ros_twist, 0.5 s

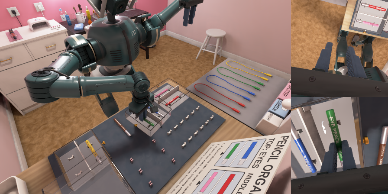R 417 -137 48, 0 0 -100, 15 -99 0, 11. L 323 235 355, 0 0 -100, 0 -100 0, 28. Base. Camera 761 -393 599, -56 45 -70, 65 76 -3

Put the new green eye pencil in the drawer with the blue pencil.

right_twist: {linear: {x: 0.000, y: 0.000, z: -0.031}, angular: {x: 0.00, y: 0.00, z: 0.00}}
right_gripper: {position: 0.000}
left_twist: {linear: {x: 0.000, y: 0.000, z: 0.000}, angular: {x: 0.00, y: 0.00, z: 0.00}}
left_gripper: {position: 0.028}
cmd_vel: {linear: {x: 0.000, y: 0.000}, angular: {z: 0.000}}
